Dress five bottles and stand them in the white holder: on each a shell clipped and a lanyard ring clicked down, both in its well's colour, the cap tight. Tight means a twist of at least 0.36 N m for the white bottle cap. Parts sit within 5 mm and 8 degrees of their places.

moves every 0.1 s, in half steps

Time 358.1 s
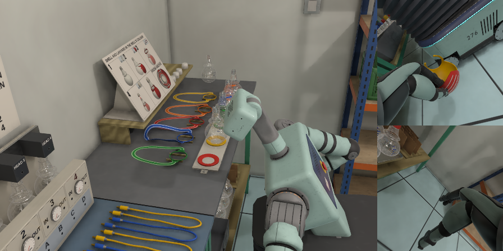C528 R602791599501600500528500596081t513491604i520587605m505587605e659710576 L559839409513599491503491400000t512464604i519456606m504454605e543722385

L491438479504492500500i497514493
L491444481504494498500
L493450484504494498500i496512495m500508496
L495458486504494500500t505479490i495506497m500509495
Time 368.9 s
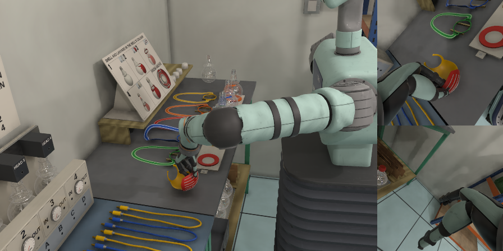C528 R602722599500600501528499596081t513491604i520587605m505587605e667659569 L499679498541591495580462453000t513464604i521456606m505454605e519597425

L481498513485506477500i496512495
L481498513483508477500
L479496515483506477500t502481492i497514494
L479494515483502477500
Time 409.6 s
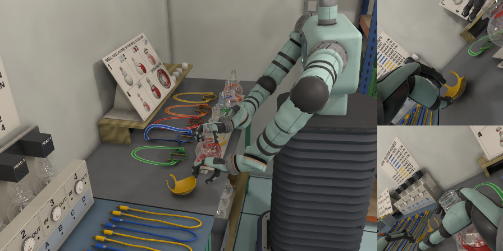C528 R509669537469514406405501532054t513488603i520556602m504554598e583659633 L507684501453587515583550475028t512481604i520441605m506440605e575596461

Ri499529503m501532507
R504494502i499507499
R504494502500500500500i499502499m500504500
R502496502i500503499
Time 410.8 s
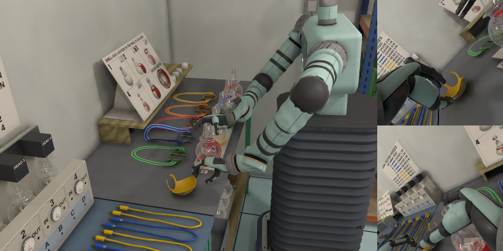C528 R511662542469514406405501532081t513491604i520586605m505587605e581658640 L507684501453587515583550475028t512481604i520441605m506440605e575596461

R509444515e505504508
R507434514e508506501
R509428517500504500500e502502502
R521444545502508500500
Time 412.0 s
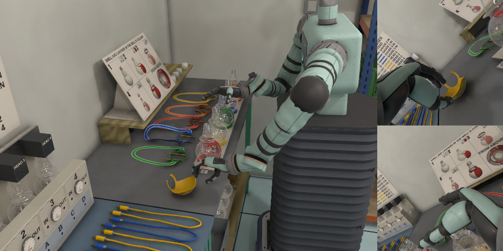C528 R525651583445515418417498555081t513491604i520586605m505587605e608672662 L507684501452587515583550475028t512481604i520441605m506440605e575596461

R506550532494514498500e563520482
R503548514496508498500e537512486
R502540504e518504495
R502522502
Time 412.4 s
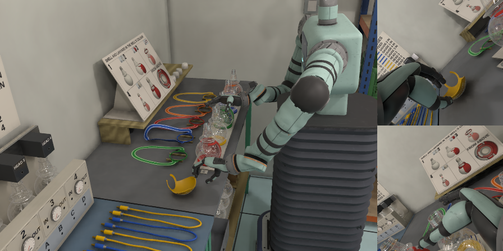C528 R525662587440514421421500561081t513491604i520586605m505587605e618675660 L507684501453587515583550475028t512481604i520441605m506440605e575596461

hold
hold
hold
R495506492 L494510504
R487516481 L484524505
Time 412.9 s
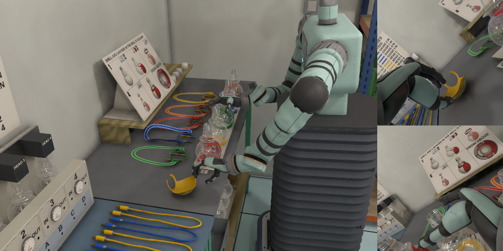C528 R525663587440514421421500561081t513491604i520586605m505587605e618675659 L507685501452587515583550475028t512481604i520441605m506440605e574597462

R482522475 L480526505498502500500
R480524475 L482524505
R481516477 L486520505
R485506477 L488516505
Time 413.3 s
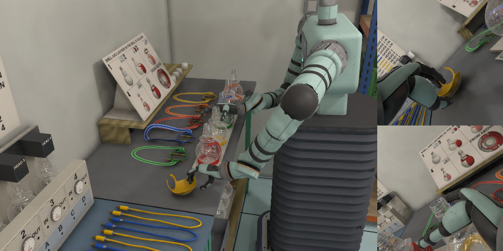C528 R520669580440513421421500561081t513491604i520586605m505587605e615675652 L502692502453587515583549474028t512481604i520441605m506440605e569602464

R489500481e481498483 L490514505500502502500
R491498485e481496489 L492512503
R493496490 L494508504
R494496494 L496504504
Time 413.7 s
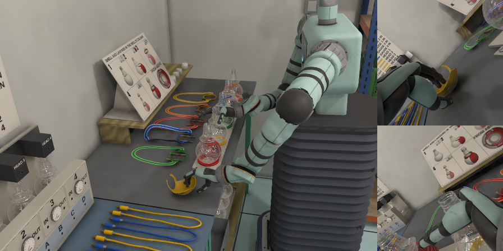C528 R517669576440513421421501561081t513491604i520586605m505587605e612674649 L500695503452586516582550473028t512481604i520441605m506440605e567606465

R498496498 L500502502
R500496500
R502498500
hold
hold
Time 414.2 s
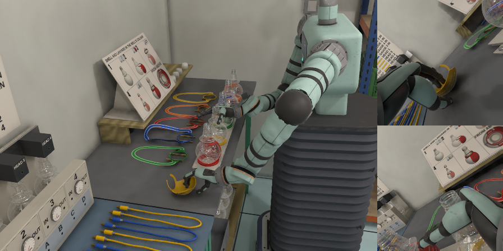C528 R516669576440514421421501561081t513491604i520586605m505587605e611674648 L499696503452587516582550473028t512481604i520441605m506440605e567606466

hold
Ri498502499m498487500
Ri499490502m498482501
Ri500480503m498487503
Ri501480503m500482497
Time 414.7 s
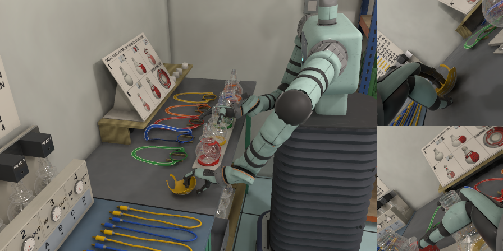C528 R516669576440514421421501561067t513491604i519570609m503572607e611674648 L499696503452587516582550473028t512481604i520441605m506440605e567606466

Ri501480500m501482496
Ri500481498m501482495
Ri499482497m501484493
Ri498486496m500484492
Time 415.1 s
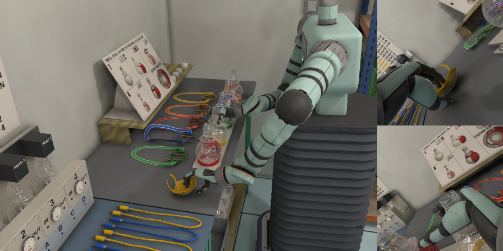C528 R516669576440514421421501561045t513491604i519548607m504550600e611674648 L499696503452587516582550473028t512481604i520441605m506440605e567606466

Ri499491497m500485491
Ri499494497m500487489
Ri499494497m501488489
Ri499495497m501489488
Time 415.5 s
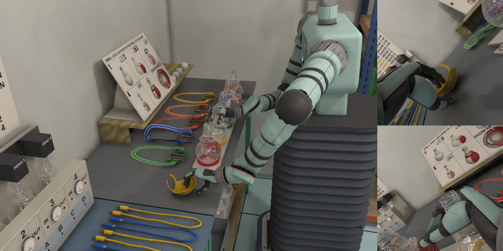C528 R516669576440514421421501561032t513491604i517539603m504533587e611674648 L499696503452587516582550473028t512481604i520441605m506440605e567606466

Ri499496497m500491487 Lt500497500i500503500m500502500
Ri500497497m500492487 Lt500495500i500505500m500504500
Ri500497497m500495488 Li500505500
Ri500497496m500498490 Lt500496500i500505500m500504500
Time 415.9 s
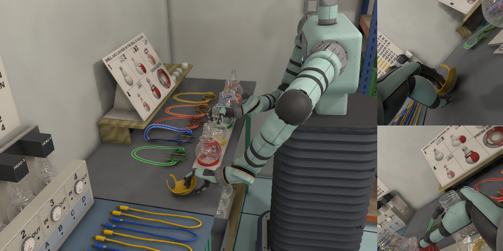C528 R516669576440514421421501561025t513491604i517534599m505524571e611674648 L499696503452587516582550473020t513477604i520445605m506444605e567606466

Ri499496496m500500493 Lt500496500i500505500m500504500
Ri499497496m500501494 Li500505500m500504500
Ri499497495m500502494 Lt500496500i500506500m500504500
Ri500497495m500502494 Lt500496500i500506500m500504500
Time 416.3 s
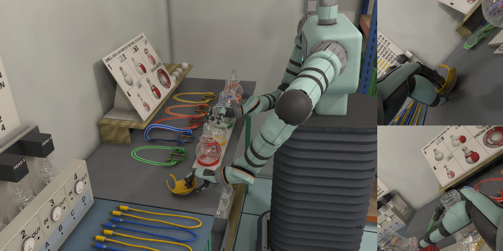C528 R516669576440514421421501561023t513491604i516530593m505525566e611674648 L499696503452587516582550473010t513473604i520451606m506448605e567606466

Ri500497495m500502494 Lt500496500i500506500m500504500
Ri500497495m500502494 Lt500496500i500506499m500505500
Ri500498495 Lt500496500m500505500
Ri500498495 Lt500496500i500503500m500505500
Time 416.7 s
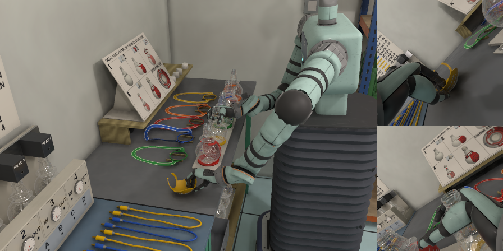C528 R516669576440514421421501561022t513491604i516526587m505525565e611674648 L499696503452587516582550473001t513469605i521457605m506454605e567606466

Ri500499495 Lt500501500i499500500m500505500
Ri500499495 Lt500495498i499502499m499502499
Ri500499495 Lt501486494i497508496m499505496
Ri500499495 Lt503476489i497509495m499507495
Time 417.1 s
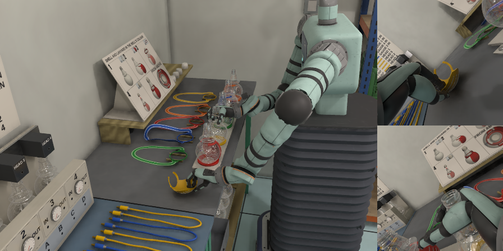C528 R516669576440514421421501561021t513491604i516525580m505525565e611674648 L499696503452587516582550473000t512468604i519460605m505456604e567606466

Ri500500495 Lt504475488i497509495m499509495
Ri500500495 Lt504475488i498510495m499509495
Ri500500495
Ri500500495 Lt504477489i498513494
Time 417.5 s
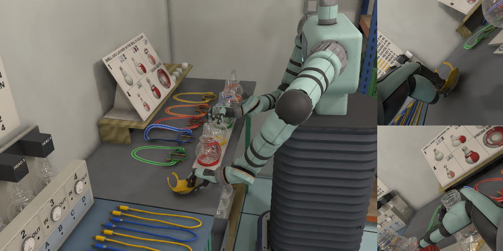C528 R516669576440514421421501561021t513491604i516525574m505525565e611674648 L499696503452586516582550473000t512466604i522459605m507457604e567606466

Ri500501495 Lt504477489i495511495
R502496502i500501495
Ri500501495 L502494502
R502494502i500501495
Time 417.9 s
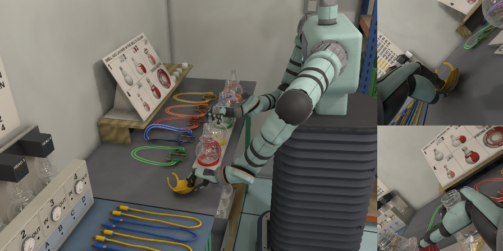C528 R516669576440514421421501561022t513491604i516526568m505525565e611674648 L499696503452587516582550473000t512466604i519458605m507457604e567606466

R502492500i500502495m500501494 L502492502
R502490500i500502495 L502490502
R502488502i500502496 L502488502
R502486502i501502496 L502486502
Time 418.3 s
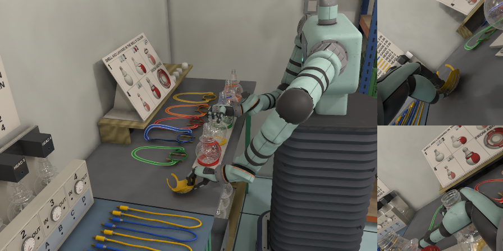C528 R516667576440514421421501561022t513491604i516528563m505525565e611674648 L499694503452587516582550473000t512466604i519458605m507456604e567605465

R504482502i501502496 L502482500i497513493m497510495
R504480500i501502496 L502478500
R502486500i500502495 L502484502
R502492502
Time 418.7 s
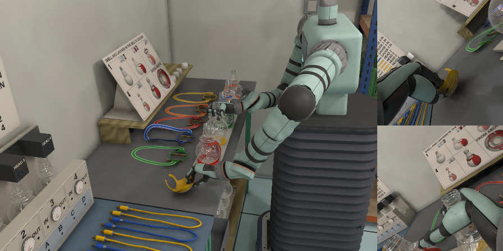C528 R516665575440514421421501561023t513491604i517528562m505525564e610674648 L499691503452587516582550473000t511466603i519458605m502457604e568603465

Li497513494m502508496
hold
hold
Lt505478490m500510495
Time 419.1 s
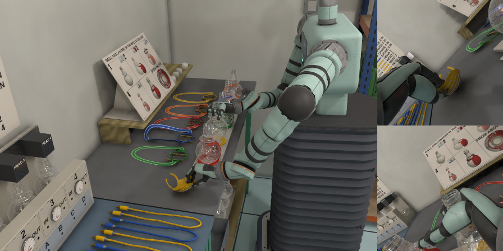C528 R516664576440514421421501561023t513491604i517529562m505525564e610674648 L499692503452587516582550473000t512465603i520458605m506456605e568603465

hold
R504498500
Lm497511494
hold
hold
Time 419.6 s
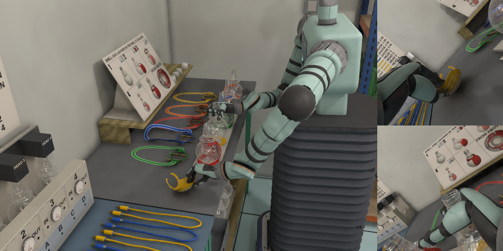C528 R517665575440514421421501561023t513491604i517529562m505525564e611674648 L499692503452587516582550473000t513465604i520458605m508456605e568603465

R502470502 L504464502504500502500
R502440502e480494501 L504432504510500505500
R504424502e472492498 L511426513530502508500
R502418502e470490494 L516432527552506509500m497511493
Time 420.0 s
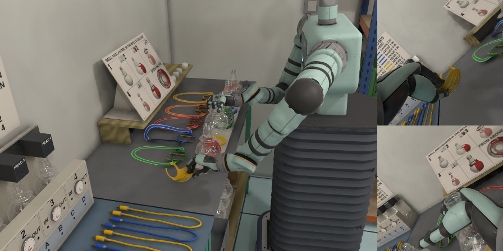C528 R517654576440514421421501561023t513491604i517529561m505525563e607673648 L500680504450583525580555479000t513465604i520458605m507456605e573597462

R500418504498494502500e464488500 L519432545560512502500
R495420510496488506500e457484519 L522432562561518492500
R482434529493480510500 L522430569555522483500m502509495
R471446546491472513500 L521428575551524479500i496514493m503507496
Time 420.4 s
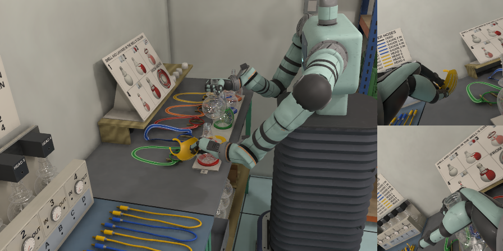C528 R515638578447509416415499553023t513491604i517529561m505525562e598669654 L505665517459566563582557495000t512466604i520457605m502457604e576593461

R470452556487470513500 L521426577546524477500
R472456560485474513500 L521426575542526475500m500509495
R474454559485476513500 L521426573540526472500
R479450553485478513500 L522428571538526470500i495512494m499511494
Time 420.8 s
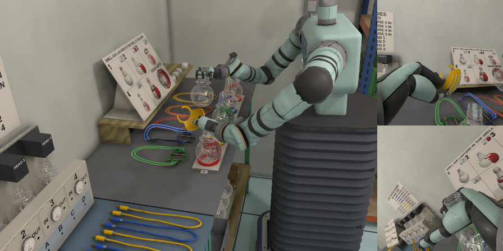C528 R508628590465496406406495535023t513491604i517529561m505525562e590660673 L510649535484546587591541495000t513466604i521459605m506456605e576589461

R485446551485480513500 L522428571536524470500e485484509
R491444552483480513500 L523428574534524468500e481484511
R495440550481480513500 L525428576532524468500
R499438546479480513500 L527428576530524468500
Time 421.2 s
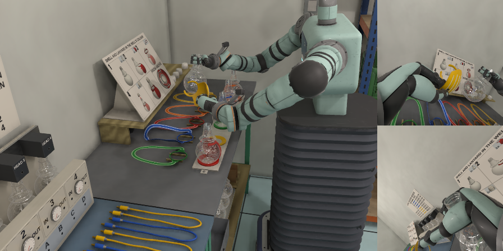C528 R506615601481481404403489521023t513491604i517529561m505525562e587649686 L515633551509523597597520486000t512466604i521459605m508456605e573586463

R505442542479482515500 L531430574530524466500
R507444541477482515500 L533432574530524464500
R510448539475484516500 L533434576528524462500
R510456539475486516500 L535436578527524458500t506478489m497512493
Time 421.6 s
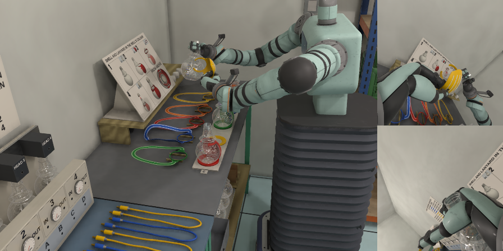C528 R507603610498463407402481510023t513491604i517529561m505525562e586645690 L522617568530495595595498470000t512466604i521459605m508456605e567585467

R508466535475486514500 L535440578527524454500
R508474529475488514500e499518478 L535446578525524451500e449496541
R506482524475492514500 L530458572521520453500m501509495e449498543
R507490518477492513500 L522470562517518455500e453500543
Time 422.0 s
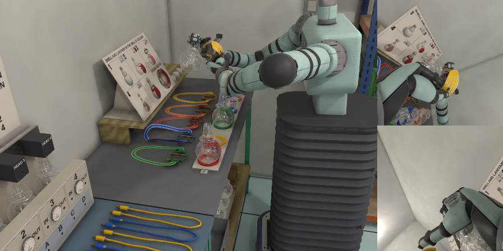C528 R509596617511447416404472506023t513491604i517529561m505525562e586648687 L529605585539465585583472451000t512467604i521459605m502457604e556584475

R505494514481494511500 L507486547513514459500e460506538
R503494510483496511500 L492496536506510464500
R502498504483496509500 L482506527501506480500
R502498500486498507500 L477510521500502494500
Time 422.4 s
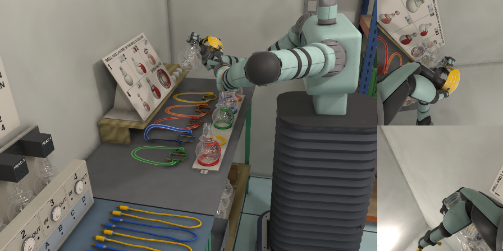C528 R509596620518437424407465506023t513491604i517529561m505525562e585652681 L528604593535450579569456442000t512466604i521459605m504457605e549585482

L485506513
R502498500498500500500m500501496
L502498500
Rm500502495 Li495513494
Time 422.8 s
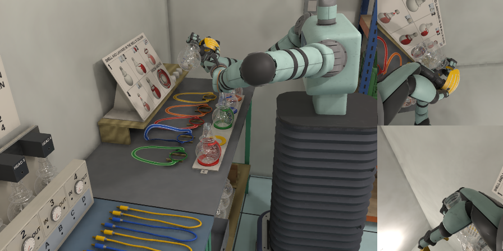C528 R509596620519435426407464507023t513491604i517529561m505525562e585653679 L526605595535450579568456442000t512466604i521459605m504457605e547586484

R504496500
hold
Lt506478490i496515492
L504498500
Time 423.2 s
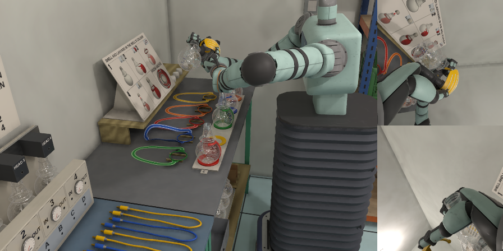C528 R509596620519435426407464507023t513491604i517529561m505525561e585653679 L525605595535450579568456442000t512466604i519458605m504457605e547586484

hold
hold
hold
L498504504506498494500
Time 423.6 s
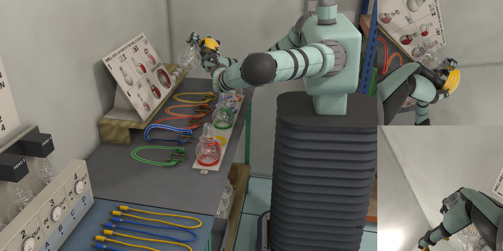C528 R509596620519435426407464507023t513491604i517529561m505525561e585653679 L526605595535450579568456442000t512466604i520459605m504457605e547587484

L494508508513496489500
L491510509515496487500
L492510507515498487500
L494510508515498487500
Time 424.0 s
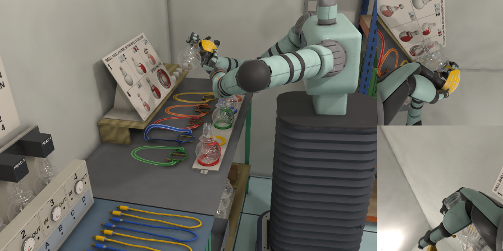C528 R509596620519435426407464507023t513491604i517529561m505525561e585653679 L523608596528439574565456439000t512466604i520459605m504457605e544593487

L496508508513496489500
L498504506508496493500
hold
hold
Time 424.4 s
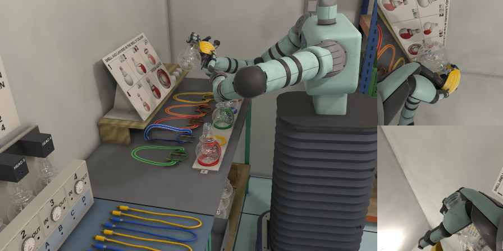C528 R509596620519435426407464507023t513491604i517529561m505525561e585653679 L522609597523433570564456437000t512466604i520459605m504457605e543597489

hold
hold
L494496502494506504500
L488498503490508505500
L488500505492504503500
